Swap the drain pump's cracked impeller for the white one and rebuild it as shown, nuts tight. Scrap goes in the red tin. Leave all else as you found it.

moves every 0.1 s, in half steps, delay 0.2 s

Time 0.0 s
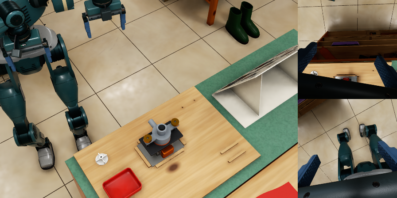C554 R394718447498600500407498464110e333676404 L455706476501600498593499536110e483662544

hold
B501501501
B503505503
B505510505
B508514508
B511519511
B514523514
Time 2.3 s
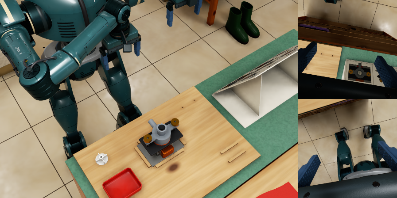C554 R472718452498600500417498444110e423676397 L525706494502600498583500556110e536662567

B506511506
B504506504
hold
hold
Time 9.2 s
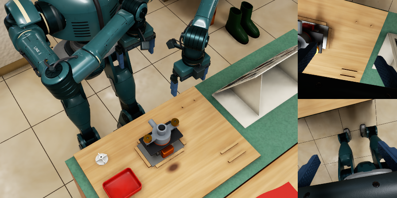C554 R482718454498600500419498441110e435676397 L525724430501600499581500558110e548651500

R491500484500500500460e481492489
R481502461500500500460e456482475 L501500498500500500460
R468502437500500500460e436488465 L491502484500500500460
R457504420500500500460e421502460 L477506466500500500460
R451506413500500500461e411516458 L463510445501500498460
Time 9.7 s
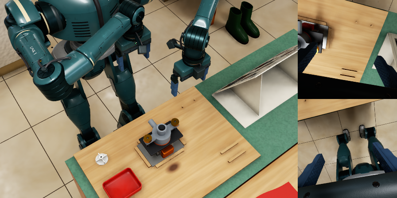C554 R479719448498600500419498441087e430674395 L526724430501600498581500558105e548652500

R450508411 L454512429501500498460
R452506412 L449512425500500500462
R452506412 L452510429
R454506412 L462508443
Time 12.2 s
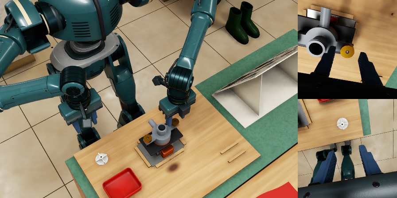C554 R446722388498600500419498441044e373684385 L515742407502600499581499558044e537662475

hold
hold
L500500500500500500475
hold
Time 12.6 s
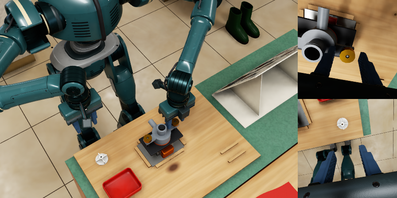C554 R446722388498600500419498441044e373684385 L515745407502600499581499558044e537665474

hold
hold
hold
hold
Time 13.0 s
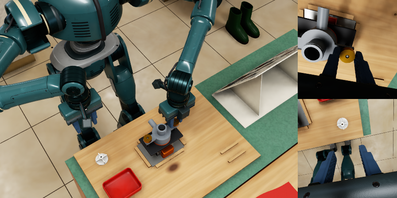C554 R446722388498600500419498441044e373684385 L515745407502600499581499558028e537665474

hold
L500500500500500500490
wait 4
L499500497500454500500
L499500497500408500500e487482495
L499500497500392500500
L499500497500390500500
L499500497498390499500e496492500
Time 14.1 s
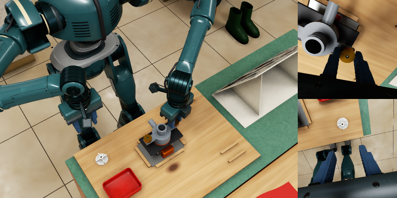C554 R446722388498600500419498441044e373684385 L515745407502600500558499581027e536663473

L499500497498390499500
L498500499500388500500e498498499
L498500499500388500500
L498500499500390500500e500500500
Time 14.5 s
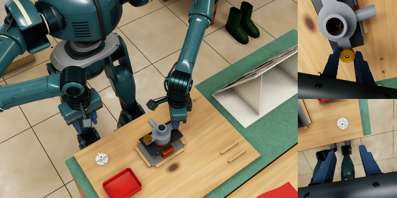C554 R446722388498600500419498441044e373684385 L515745406502600501480499598027e534661473

L496500499500390500500e502502501
L496500499500390500500e502502501
L496500499500390500500e500500500
L496500499500390500500
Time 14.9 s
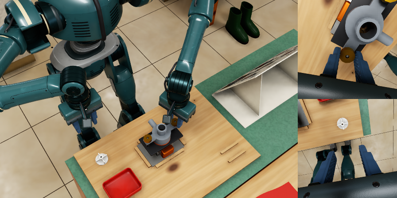C554 R446722388498600500419498441044e373684385 L515745405500600502414499552027e534660473

L496500499500390500500e500500500
L498500499500390500500
L498500499500390500500e502502501
L498500499500390500500
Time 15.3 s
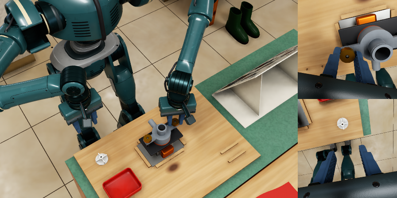C554 R446722388498600500419498441044e373683385 L516745405499600502404499473027e534660473

L498500499500390500500e500502500
L498498499500388500500
L499498497500388500500e503506499
L499498497500390500500
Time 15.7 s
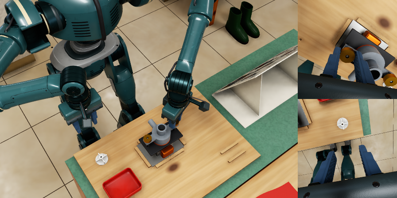C554 R446722388498600500419498441044e373684385 L516745406498600500454499411027e534660473

L498498499500390500500e503504499
L498498499500390500500
L498498499500398500500
L498500499500434500500
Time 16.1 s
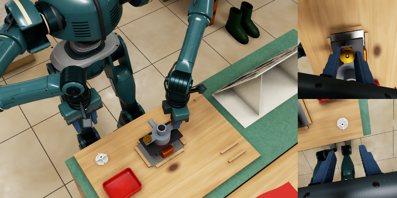C554 R446722388498600500419498441044e373683385 L516745407498600499534499406027e534660473

hold
hold
hold
L498500499500504500514
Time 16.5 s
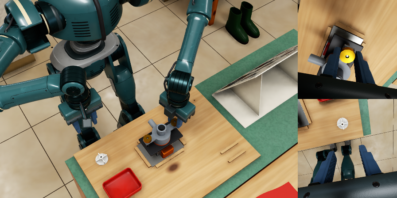C554 R446722388498600500419498441044e373683385 L516745407499600498575499434027e532658473

L496500499500516500510
L498500499500552500500
L502500501500588500500
L502500501500606500500
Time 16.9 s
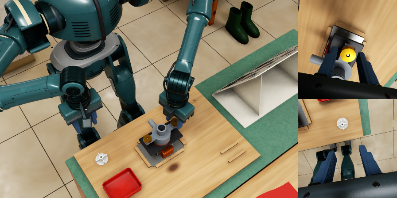C554 R446722388498600500419498441044e373683385 L515745407499600498568499427037e532658472

L500500500500610500500
L500502500500610500500
L502500501500610500500
L502500501500610500500
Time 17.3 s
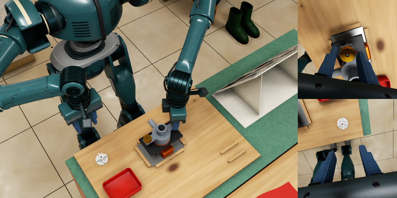C554 R446722388498600500419498441044e373683385 L516745406498600499497499400037e536663473

L500500500500610500500
L500502500500610500500
L500500500500610500500
L500500500500610500500
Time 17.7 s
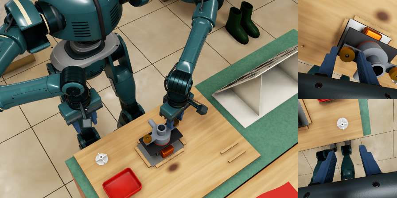C554 R446722388498600500419498441044e373683385 L516745406498600501425499434037e538667474

L500500500500610500500e504508501
L500500500500610500500
L500500500500610500500
L500500500500610500500
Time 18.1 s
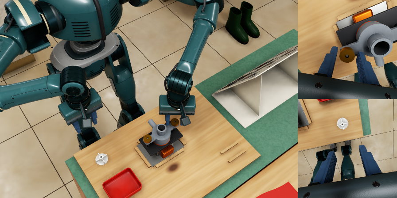C554 R446722388498600500419498441044e373683385 L515745405500600502400499510037e540670475

L500500500500610500500
L500500500500610500500
L500500500500608500500
L500500500500608500500e502506501
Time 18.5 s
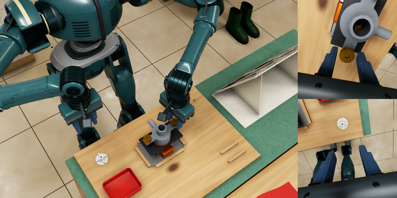C554 R446722388498600500419498441044e373683385 L515745406502600502439499579037e541673475

L500500500500610500500
L500500500500610500500
L498502499500610500500
L500502500500610500500
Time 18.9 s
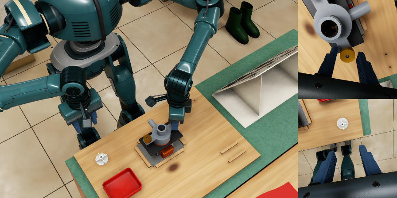C554 R446722388498600500419498441044e373684385 L514745406502600500516500599037e542675475

L500500500502610501500
L500500500500610500500e500500500
L500500500500604500482
L500498500500568500500
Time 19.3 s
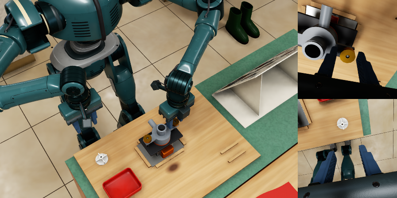C554 R446722388498600500419498441044e373683385 L515745407502600499583499556037e542678475

L500500500500522500500
L498500499500462500500
L498498499500414500500
L498498499500392500500
